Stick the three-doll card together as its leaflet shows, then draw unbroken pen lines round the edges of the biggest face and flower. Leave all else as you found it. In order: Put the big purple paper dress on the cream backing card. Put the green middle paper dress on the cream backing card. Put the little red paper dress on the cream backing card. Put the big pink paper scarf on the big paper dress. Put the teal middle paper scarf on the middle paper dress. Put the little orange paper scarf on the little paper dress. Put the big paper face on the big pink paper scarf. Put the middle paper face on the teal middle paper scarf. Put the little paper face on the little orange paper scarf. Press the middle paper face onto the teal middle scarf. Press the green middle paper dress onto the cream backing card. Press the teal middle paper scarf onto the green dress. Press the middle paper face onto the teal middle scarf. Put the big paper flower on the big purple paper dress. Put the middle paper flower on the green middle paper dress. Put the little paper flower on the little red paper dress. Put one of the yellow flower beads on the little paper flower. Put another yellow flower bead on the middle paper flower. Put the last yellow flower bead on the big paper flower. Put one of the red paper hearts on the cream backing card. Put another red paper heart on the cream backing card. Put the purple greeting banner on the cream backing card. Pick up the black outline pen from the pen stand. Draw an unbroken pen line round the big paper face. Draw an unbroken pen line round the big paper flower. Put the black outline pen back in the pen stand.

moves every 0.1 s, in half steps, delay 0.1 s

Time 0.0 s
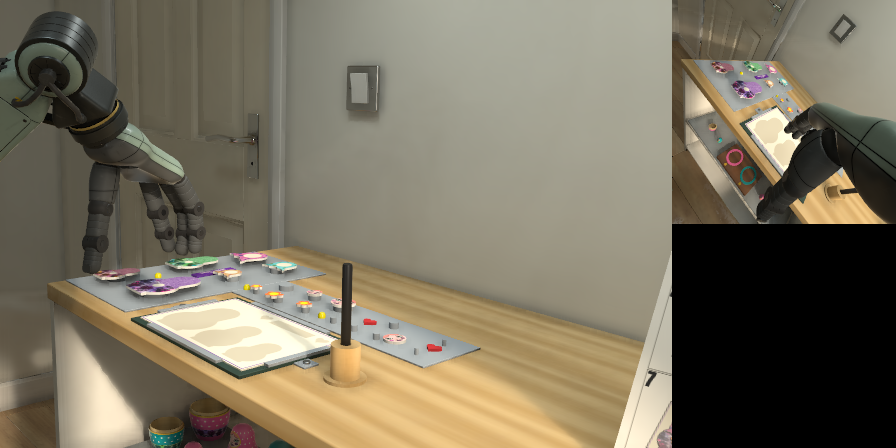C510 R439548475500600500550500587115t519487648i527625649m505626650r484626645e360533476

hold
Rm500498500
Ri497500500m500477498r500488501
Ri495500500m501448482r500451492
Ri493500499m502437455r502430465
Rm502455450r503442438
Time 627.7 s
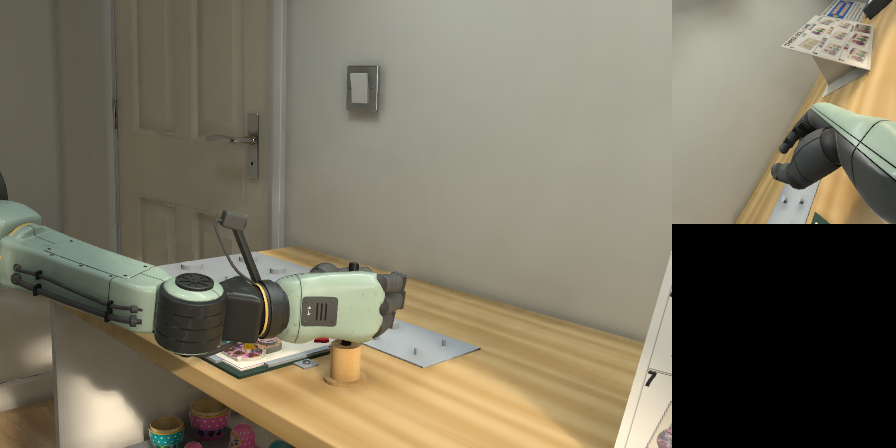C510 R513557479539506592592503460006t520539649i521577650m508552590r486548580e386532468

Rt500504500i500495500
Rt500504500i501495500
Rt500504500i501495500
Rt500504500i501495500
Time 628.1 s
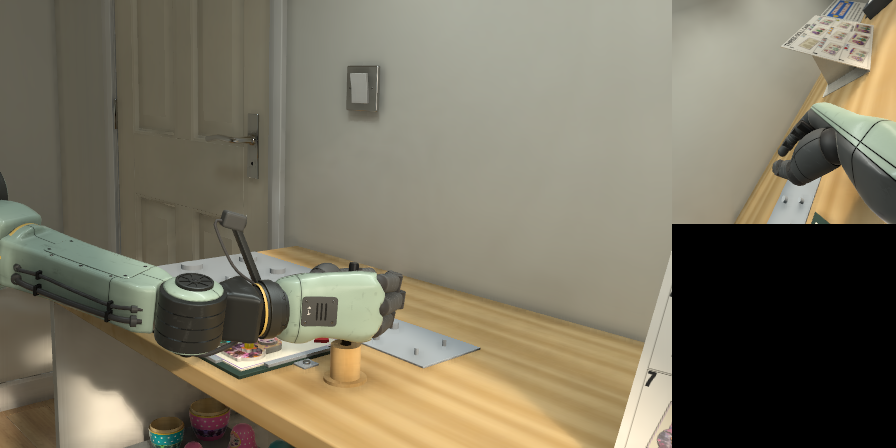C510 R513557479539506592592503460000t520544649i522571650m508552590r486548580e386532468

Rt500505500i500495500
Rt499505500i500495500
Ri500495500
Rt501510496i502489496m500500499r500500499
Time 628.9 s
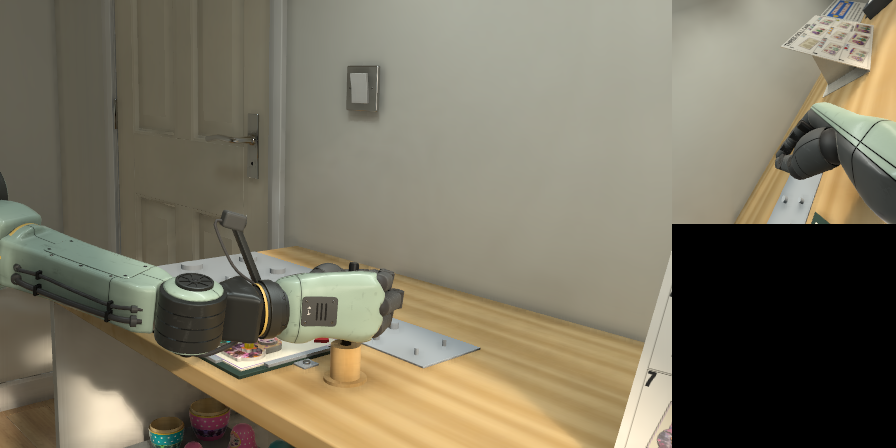C510 R513557479539506592592503460000t518552648i523563650m508552586r486549576e386532468

Rm500500496r500500497
Rm500500496r500501497
Rm500500496r500501497
Rm500500496r500501497
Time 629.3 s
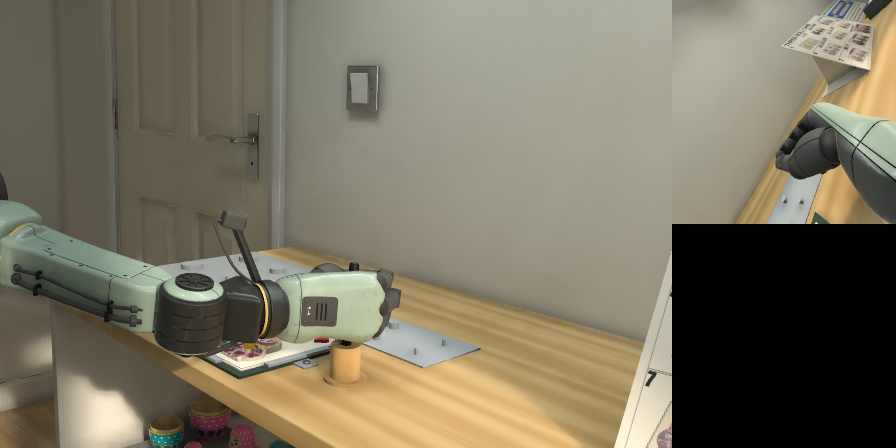C510 R513557479539506592592503460000t518552648i522563650m508553580r486549572e386532468

Rm500500497r500501497
Rm500501497r500501497
Rr500501498
Rr500502498
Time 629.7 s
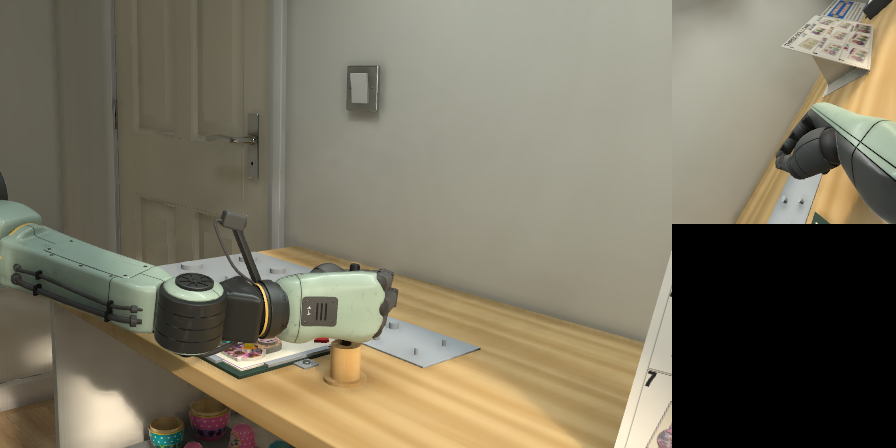C510 R513557479539506592592503460000t518552648i522563650m508553576r486550568e386532468

Rt505531486i506470485
Rt503520491i503482492m500499504r500501500
Rt502499501i500507502m499499528r500492510
Rt500469504i500539503m498525561r499503551
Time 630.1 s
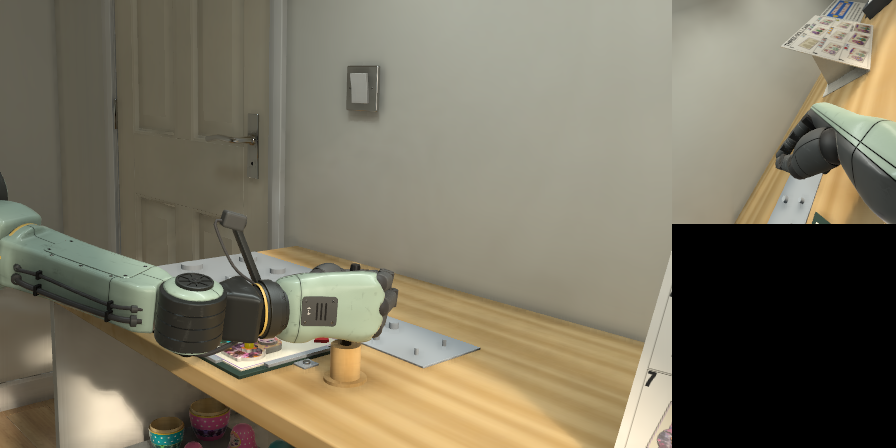C510 R513557479540506592592504460000t518551648i522565651m508551585r487549570e386532468

Rt498442501i501554500m498555564r497549575
Rt502449499i504541498m498563540r499572561
Rt502467496i502524496r499563524
Rt502484496i504512497m500519501r499529502
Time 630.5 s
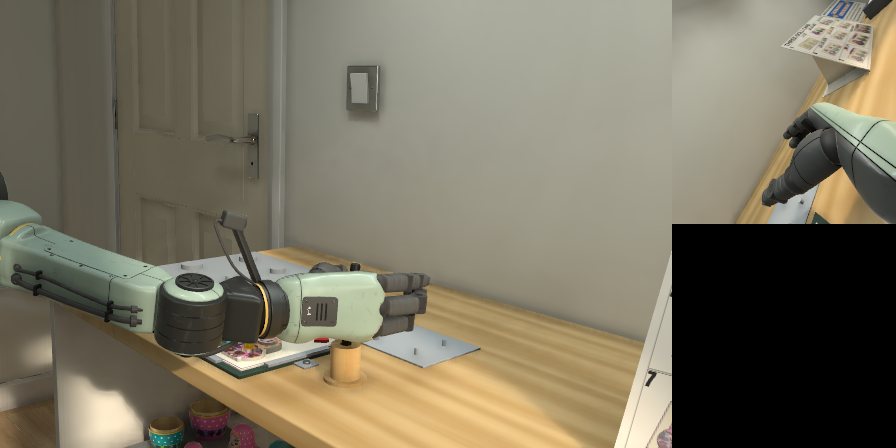C510 R513557479539506592592503460100t519495650i524618651m505612650r485610647e386532468

Rm500513500r499515498
Rt500496499r499510499
Rt500506501i501498500m500493500r500498499
R497500496t500511501i500495500m500488500r500491500
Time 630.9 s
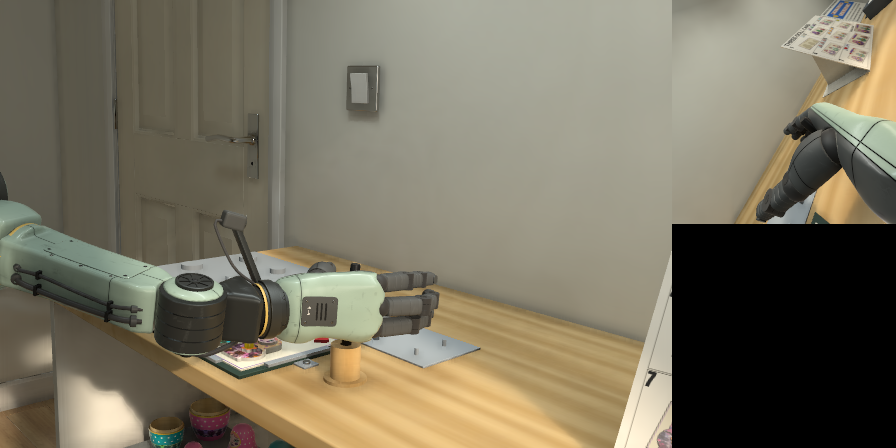C510 R513557479539506592592503460114t519488648i527621651m505622650r484624646e386532468

R496500489499504497500t500512501i500493499m500489500r500489500
R493500481500506496500t500509500i500496498m500492500r500491500
R489498477500508496500t500506499i500497498m500491500r500491500
R488496470499510493500t500504498i500496499m500495500r500490500
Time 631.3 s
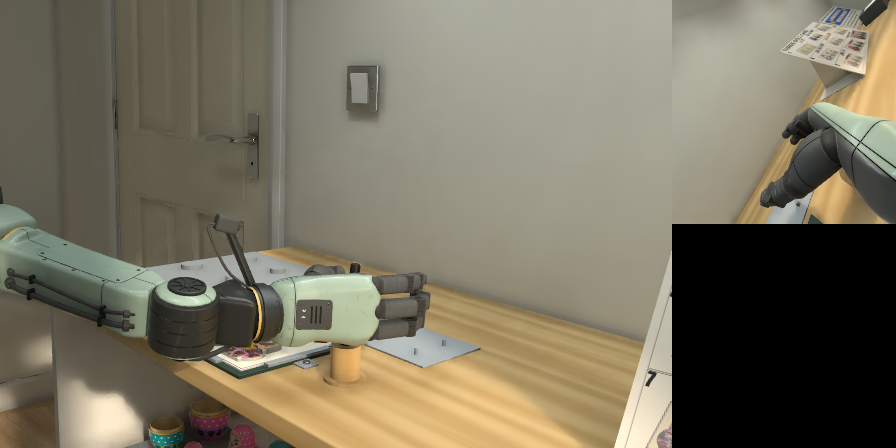C510 R512557475543505590590501457088t519502649i527612650m505607650r484610646e384534468

R486498464500512491500t500506500i500493500m500495500r500496500
R484500464500512491500i500490500m500496500r500496500
R483500463499512493500t500505500i500495500m500496500r500497500
R481502462501510494500t500504500i500496500
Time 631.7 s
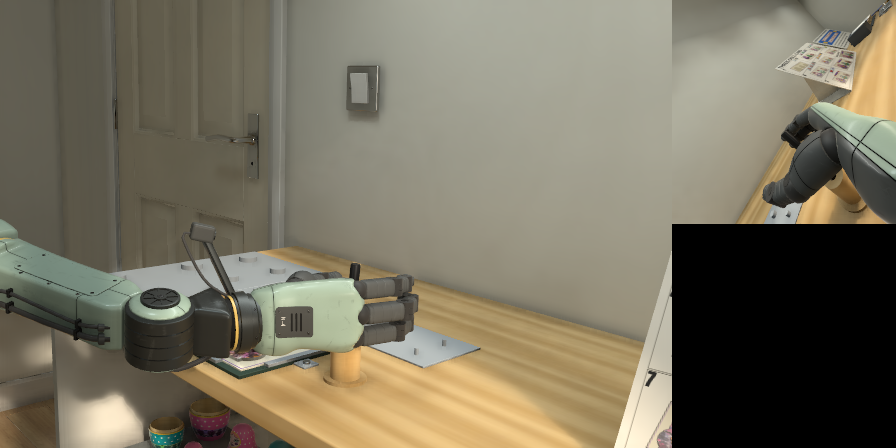C510 R509557467552504586586495449075t519508649i527602650m505602650r484603646e379538467

R481504466501508494500t500504500
R480510473t500504500i500496500m500498500
R484510477t500500499i500499500m500499500
R491506482t500500499m500501500
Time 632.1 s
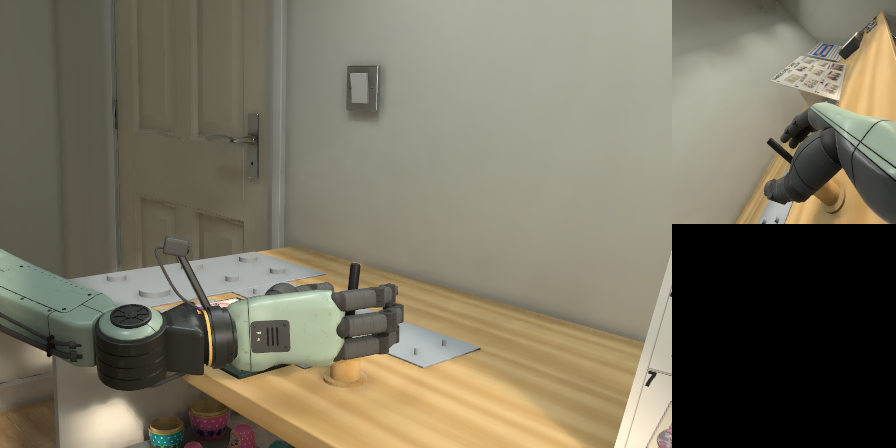C510 R505558460555502584583493445068t520512649i527599650m505600650r484602646e376539466

R493502488t500499500i500501500m500501500
R494502490
R495502493
hold
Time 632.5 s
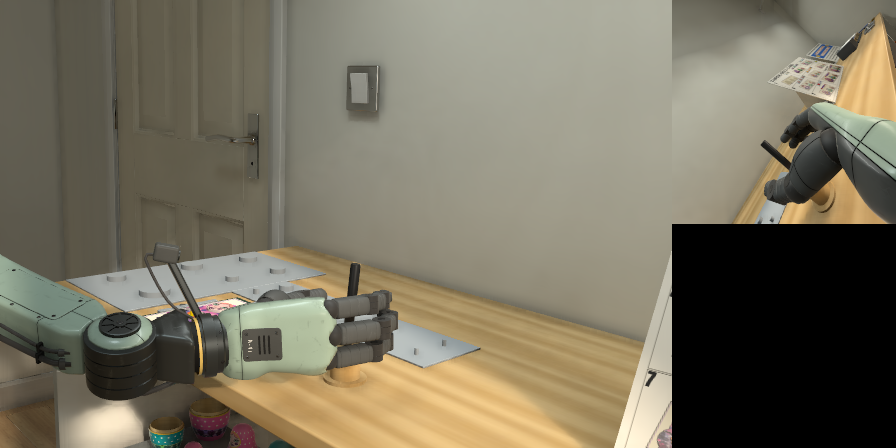C510 R504559458555502584584493445070t520511649i527600650m505601650r484602646e375539465

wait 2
Rt500504500i500497500m500497500r500497500
R499500502t500507500i500493500m500493500r500494500
R501500503t500510500i500491500m500490500r500491500
R501502503t500511500i500490500m500489500r500490500
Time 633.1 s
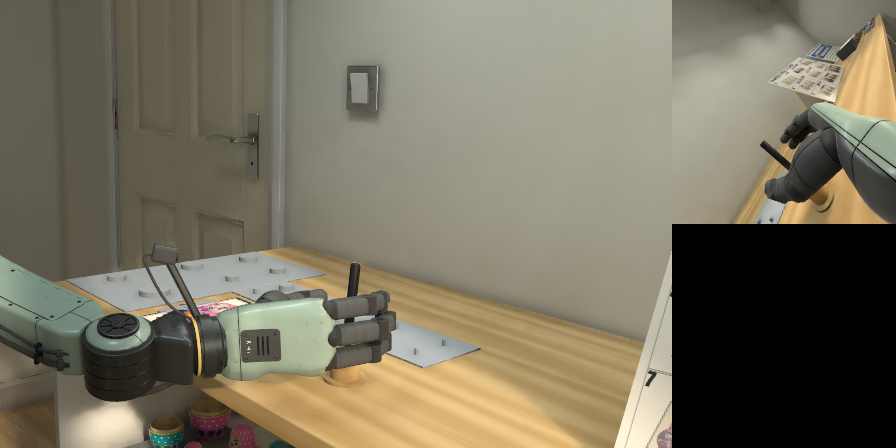C510 R504559458555502584584493446060t520516649i527595650m505596650r484597646e375539465

Rt500510500i500489500m500489500r500489500
Rt500509500i500489500m500490500r500489500
Rt500509500i500495500m500495500r500494500
Rt500508500i500495500m500494500r500494500
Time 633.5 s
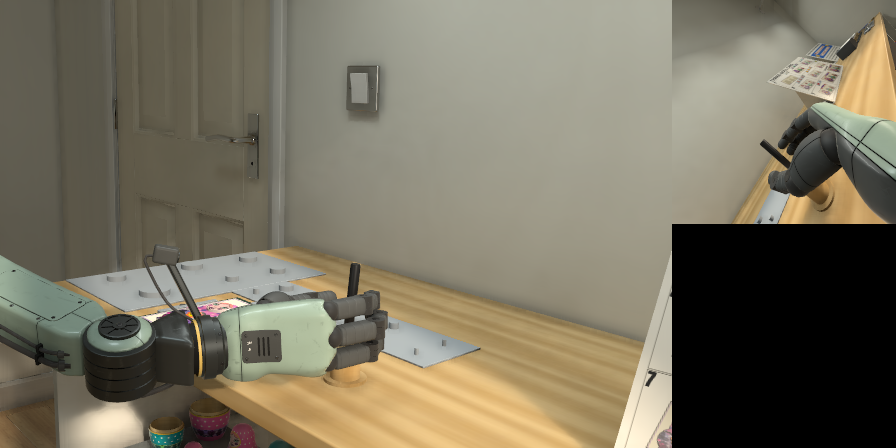C510 R504559458555502584584493446034t520528649i527582650m505582650r484583646e375539465

Rt500503500r500496500
Rt500499500i500498500m500499500
Rt500506499i500495499m500498499
Rt500501500i500499500m500499500
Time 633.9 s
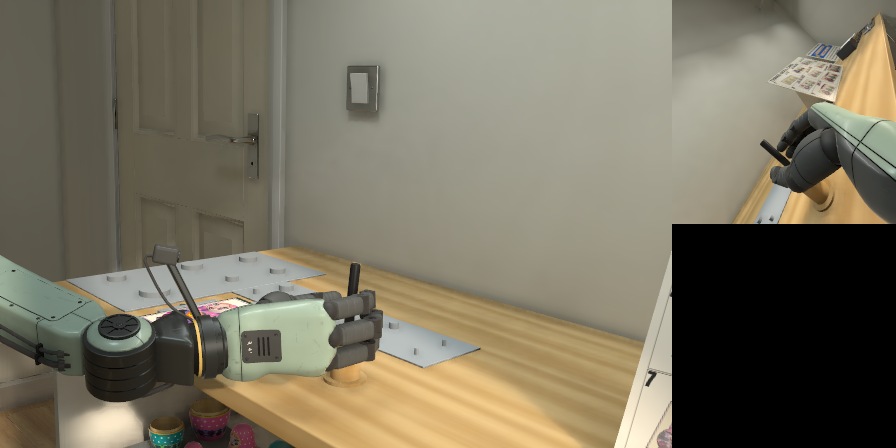C510 R504559458555502584584493446027t520533649i527578650m505579650r484579646e375539465

Rt500502500i500498500m500498500
Rt500499500i500502500m500501500
Rm500501500
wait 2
Rt500501500i500499500m500498500r500497500
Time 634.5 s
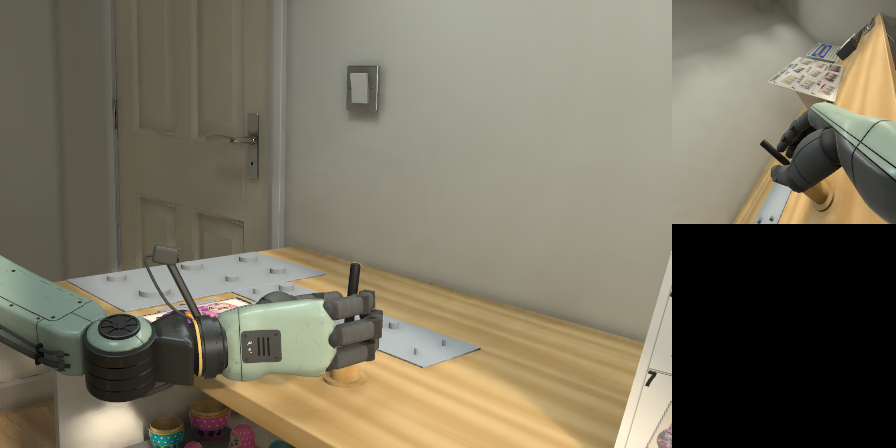C510 R504559458555502584584493446024t520535648i527578650m505578650r484579646e375539465

Rt500504500i500496500m500495500r500494500
Rm500495500r500494500
Rt500503500i500496500m500495500r500494500
Rt500503500i500496500m500495500r500494500
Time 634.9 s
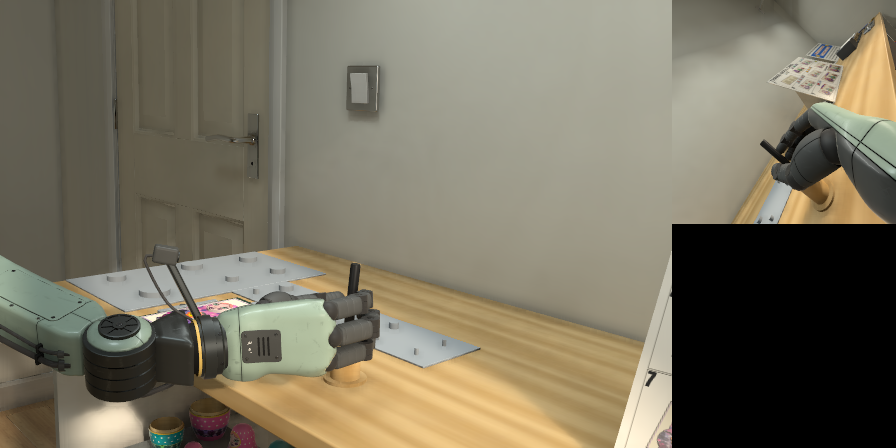C510 R504559458555502584584493446015t520539648i527574650m505573650r484572646e375539465

Rt499503500i500496500m500495500r500494500
Rt499503500i500496500m500495500r500494499
Rt500504500i500495500m500495500r500494499
Rt500499500i501500500m500499500r500498500
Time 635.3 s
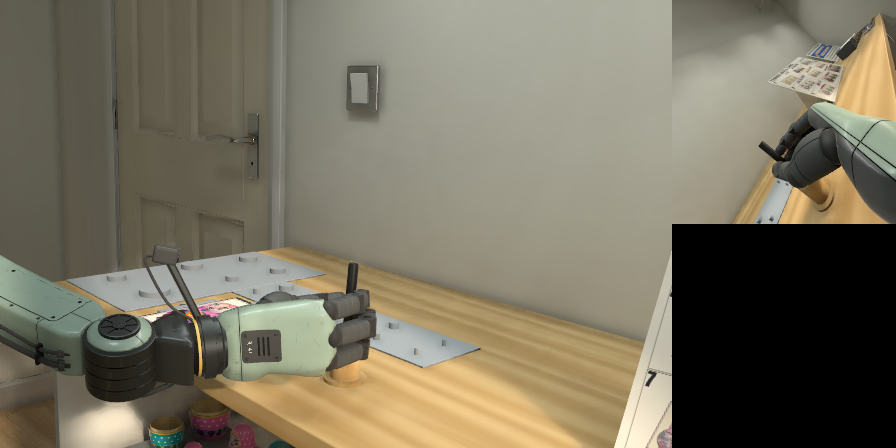C510 R504559458555502584584493446009t519540649i527570650m505567650r484564645e375539465

Rt501511496i500495498m500497498
Rt502524491i500489495m500495496r500497499
Rt503531487i499484493m501492495r500496498
Rt503529488
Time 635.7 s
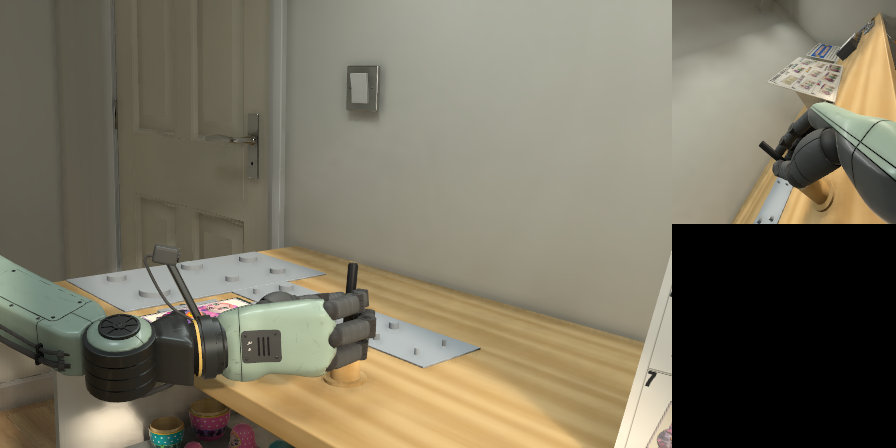C510 R504559458555502584584493446005t520543648i527569649m505567649r484564645e375539465

Ri499484494r501495498
hold
hold
Rm500491496
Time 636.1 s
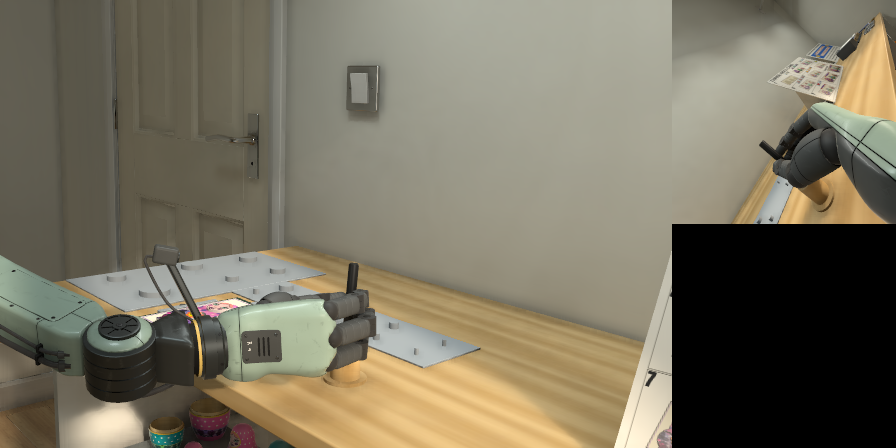C510 R504559458555502584584493446005t520543648i527569649m505567649r484563645e376539465

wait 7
R499498502
R500494500
R500490500
R500484500
R500480500
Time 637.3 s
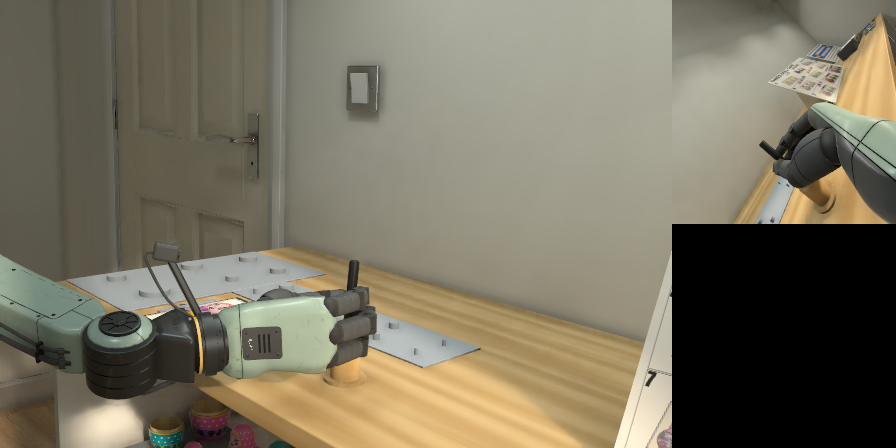C510 R504558458555502584584493446005t520543648i527569650m505567649r484563645e375540465

R500474500
R500472500
R499472502
R501470503
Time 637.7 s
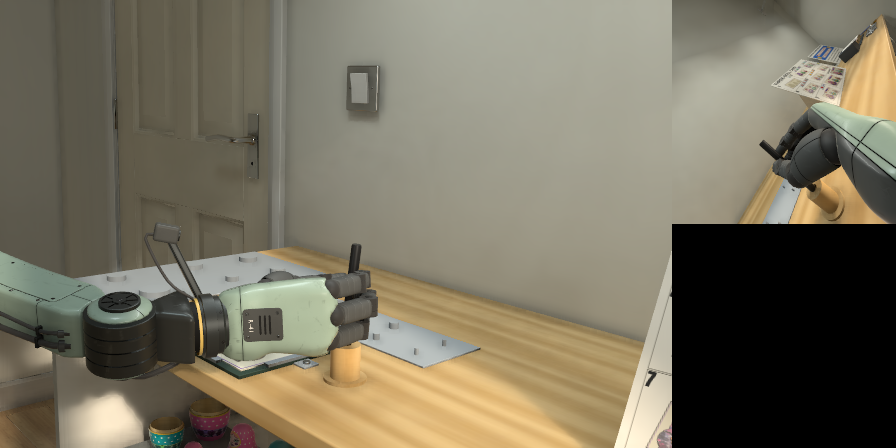C510 R504552458555502584584493446005t521543648i527569650m505566649r484562645e374541466

R502470501t501528489i500483493m500493497
R502474501
R500482500
R501488498
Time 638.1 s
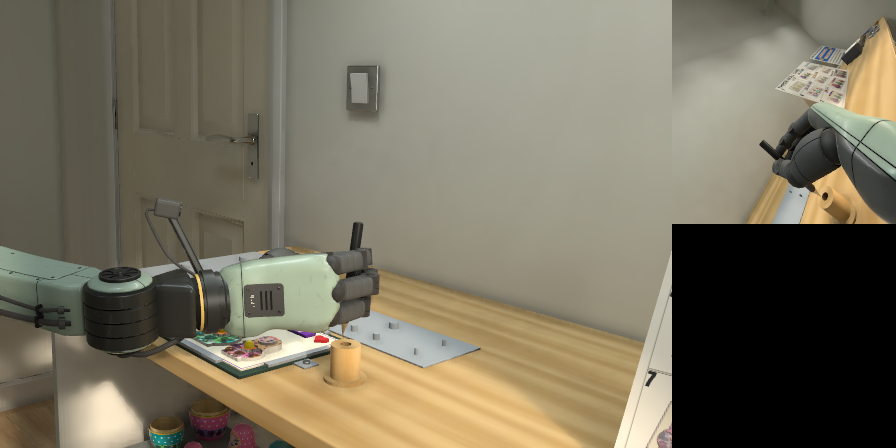C510 R504546458555502584584493446005t520543648i528569650m505566649r484562645e373541466

R501492498
hold
hold
hold
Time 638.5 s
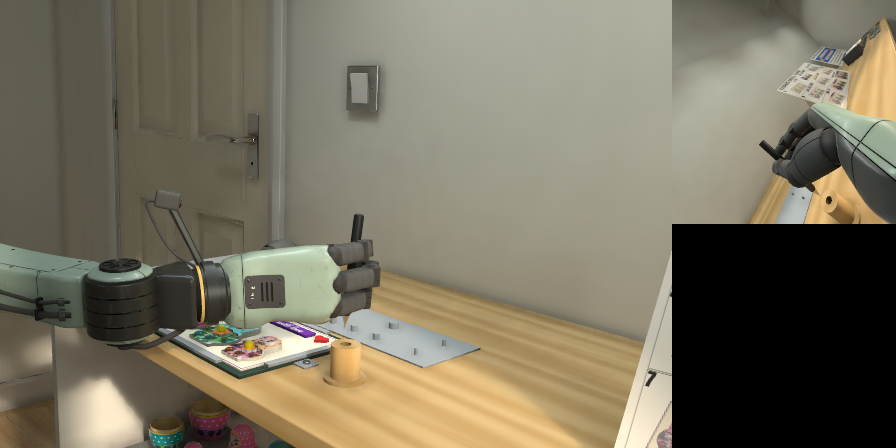C510 R504545458555502584584493446005t520543648i528569650m505566649r484562645e373541466

R496500503
R492500507
R486500515501498498500
R478502523501494498500
R468504529501494498500
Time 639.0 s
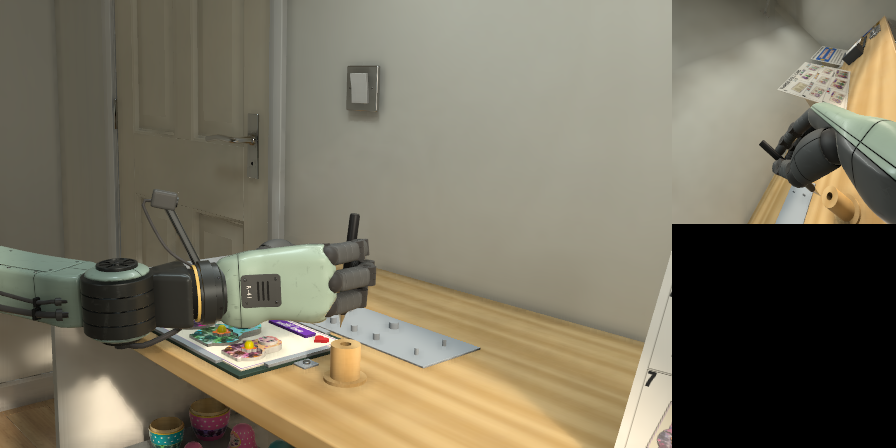C510 R502545461554501584584493446005t520543648i528569650m505566649r484562645e370543468

R461502535499494497500
R455504543499492497500
R454506549500490496500
R452508553500488496500
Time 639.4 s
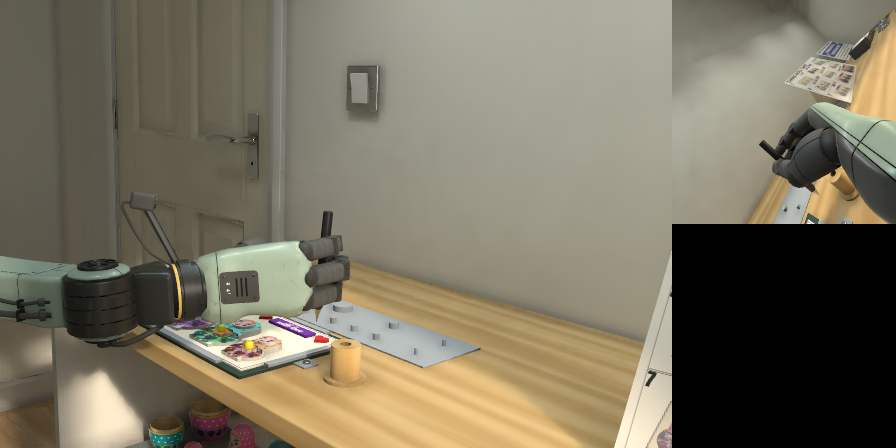C510 R493546469549501587587491451005t520543648i528569650m505566649r484562645e362548473

R452508554502488496500
R450508553502488496500
R447508554500488496500
R448508553500490496500
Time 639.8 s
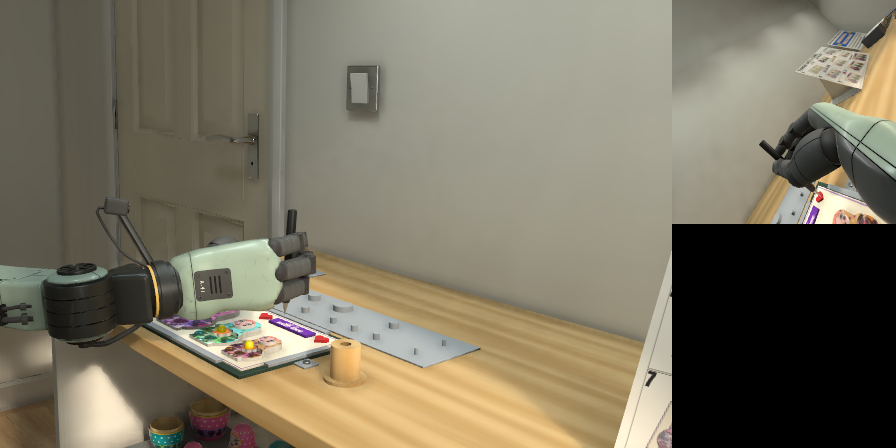C510 R482548481542500591590489458005t520543648i528569650m505566649r484562645e352553479

R450508553502490496500t500528488
R449506555502488496500
R449506555500488496500
R452508554500490496500
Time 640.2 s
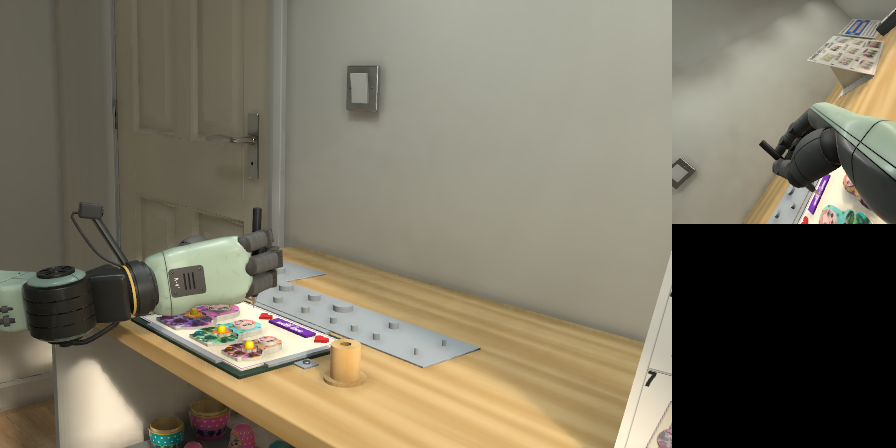C510 R470549493535499594593486465005t520543648i528569650m505566649r484562645e343556484

R452508553500490496500
R457508544501490498500
R462510537501492498500
R471514528
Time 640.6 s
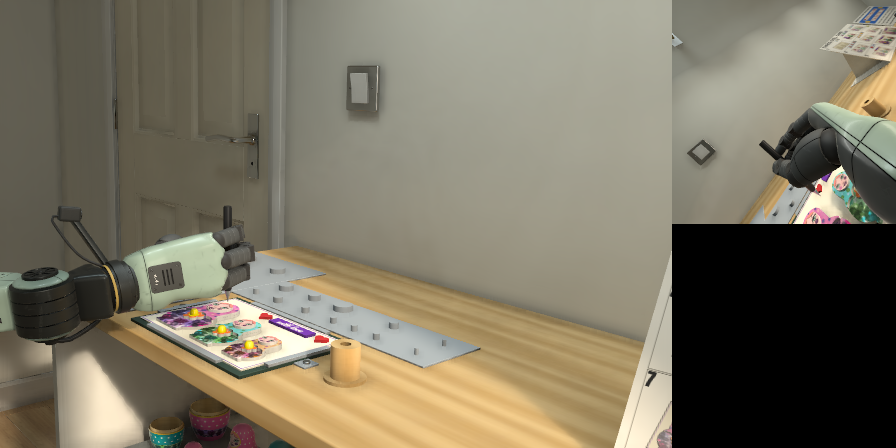C510 R460551504529498596595484471005t520543648i528569650m505566649r484562645e335557488

R478516523
R488512516
R493508510
R496506505
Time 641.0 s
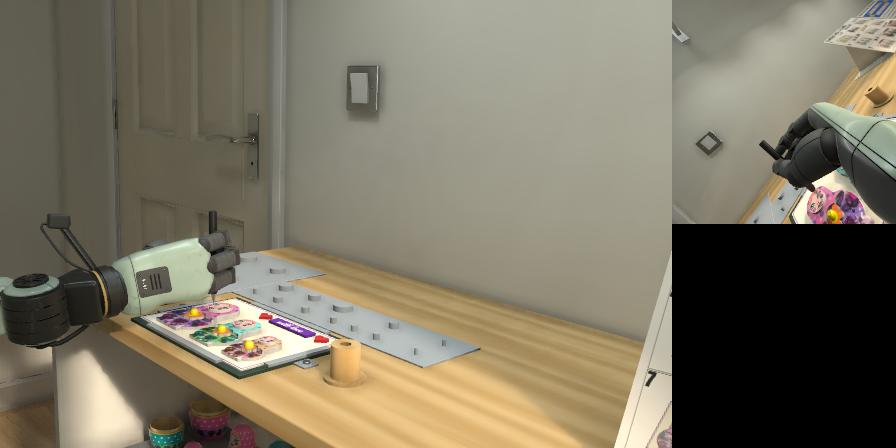C510 R456554509528498596595484472005t520543648i528569650m505566649r484562645e331557490

R496504505
R496502503
hold
hold
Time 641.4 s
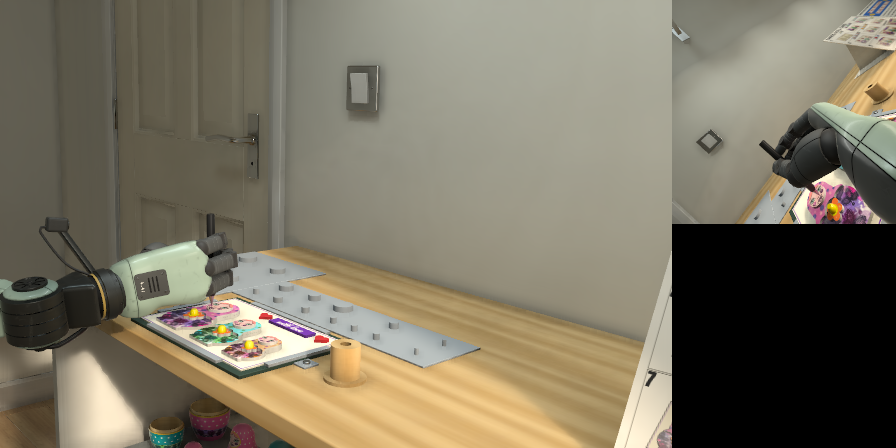C510 R455555510528498596595484472005t520543648i528569650m505566649r484562645e330558490

hold
R498502499
Rt499528489
R497502501
hold
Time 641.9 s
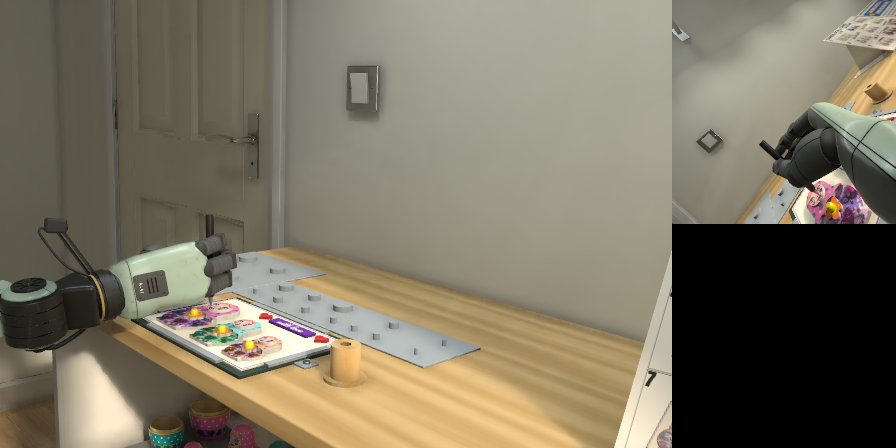C510 R455555510528498596595484472005t520543648i528569650m505566649r484562645e330558490

hold
hold
R499500497
R499502497
hold
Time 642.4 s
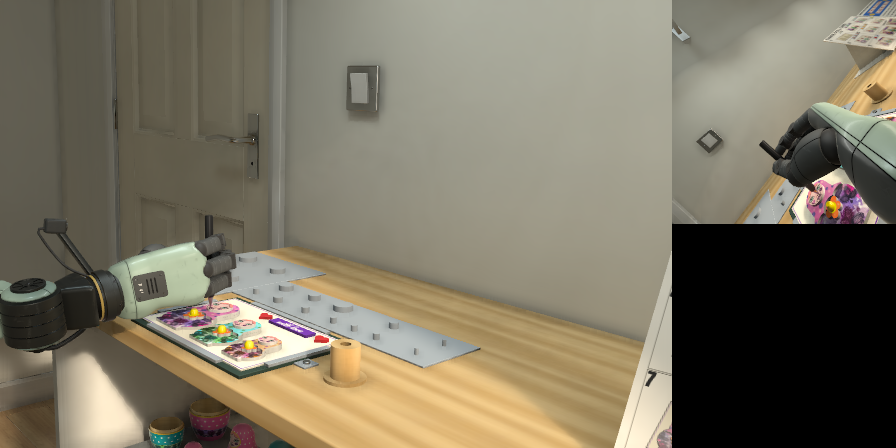C510 R454556509528498596595484472005t520543648i528569650m505566649r484562645e330558490

hold
hold
R503500499
hold
R503500499
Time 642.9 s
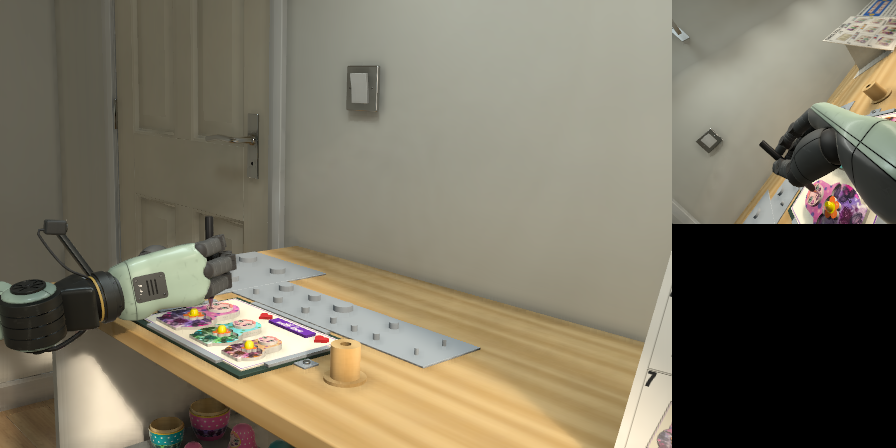C510 R455556509528498596595484472005t520543648i528569650m505566649r484562645e330558490

R503500499
R502500496
R502500496
R503500499
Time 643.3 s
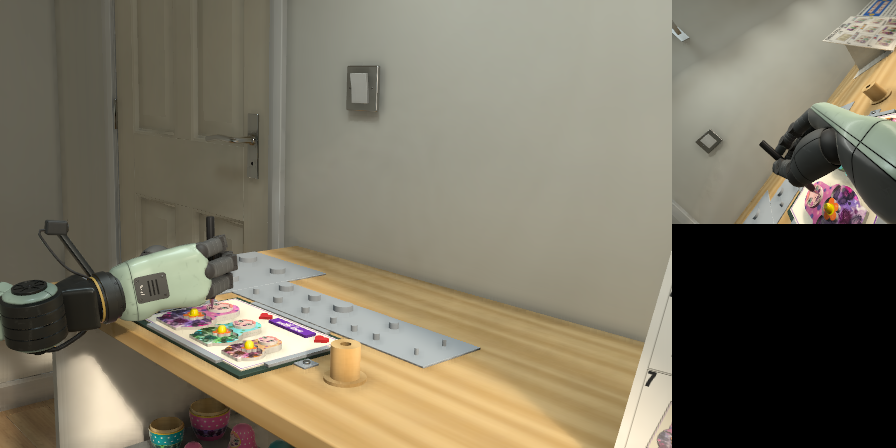C510 R455556509528498596595484472005t520543648i528569650m505566649r484562645e331557490

R503500499
R503500499
R503500499
R503500499
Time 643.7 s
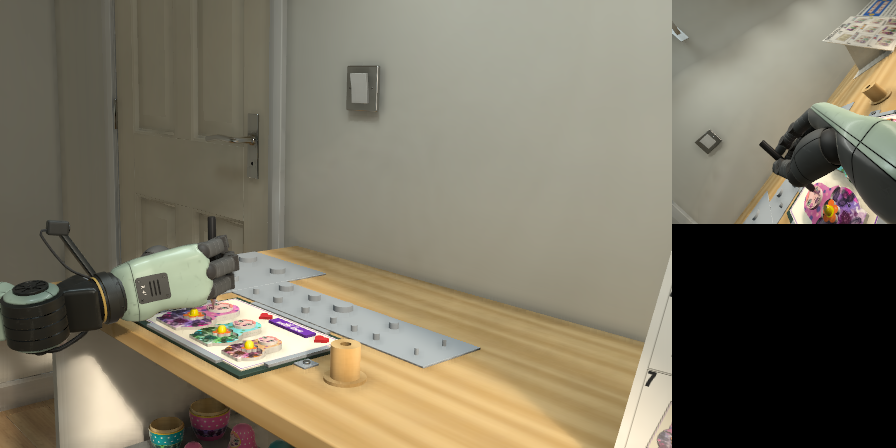C510 R456556508528498596595484472005t520543648i528569650m505566649r484562645e332557489

R503500499
R503500499
hold
R502500501
hold
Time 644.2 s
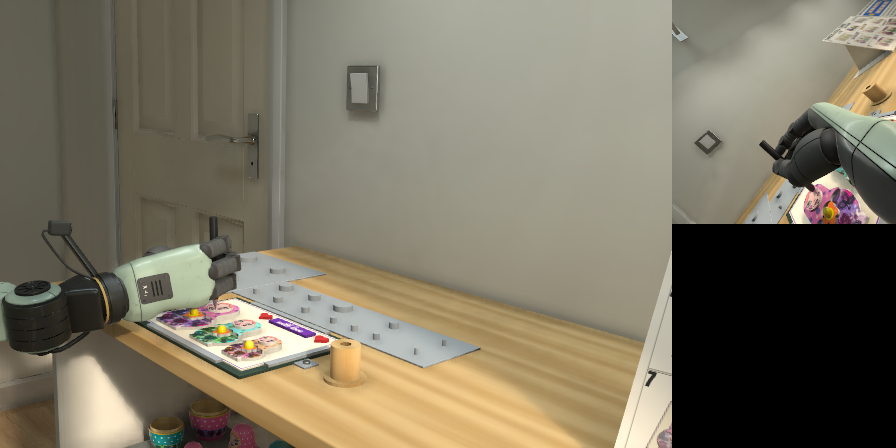C510 R456556508528498596595484472005t520543648i528569650m505566649r484562645e332557489

hold
hold
R502500501
hold
R502502501
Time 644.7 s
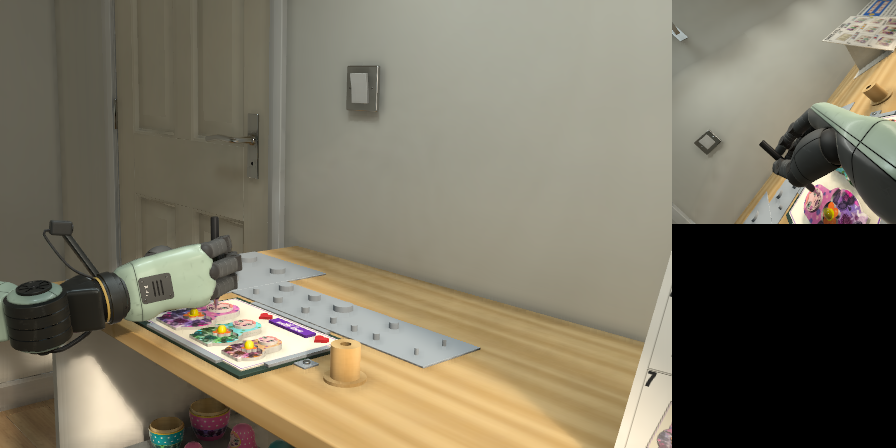C510 R457556508528498596595484472005t520543648i528569650m505566649r484562645e332557489

R502500501
R502500501
Rt498528488i498482492m501493497r501496498
R504500500
hold
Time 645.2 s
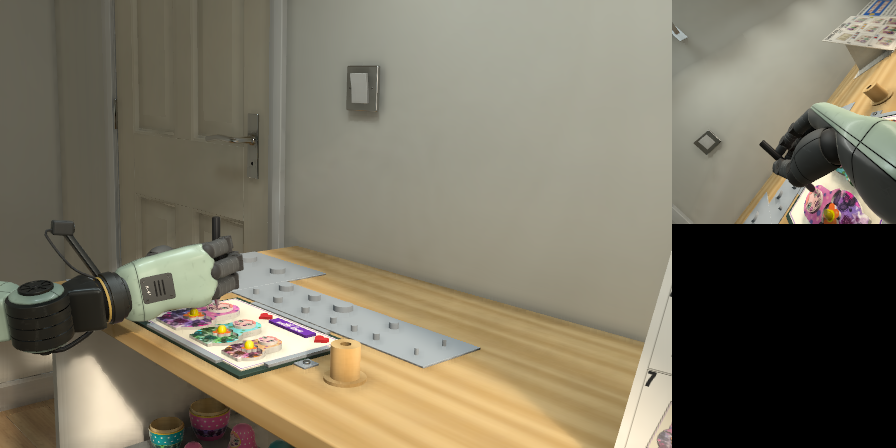C510 R457556509528498596595484472005t520543648i526569649m505566650r485562645e333557489

R504502500
hold
R504502502
hold
